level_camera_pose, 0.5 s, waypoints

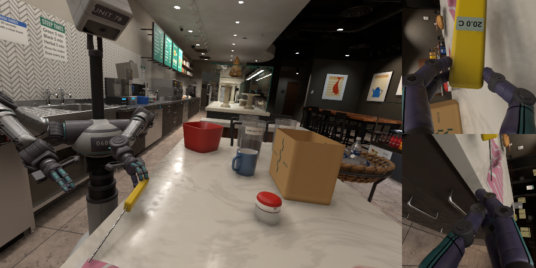R -316 268 426, 81 34 -48, 16 -91 -38, 0, tips 0 15 94, 8 12 102, -8 14 104. L -140 252 456, 63 32 -71, -20 95 24, 26, tips 0 17 94, 8 -21 97, -8 -20 97. Camera 1176, 2 22 97, 100 -8 0
R421567357581534452516409462000t500500500i500500500m500500500 L465563364563532429480595524026t500500500i500500500m500500500

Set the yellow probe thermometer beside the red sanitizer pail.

R425563352584528453491422438000t500507495i500495499m500495499 L462566362558546433452586517011t500473484i500529488m500525490
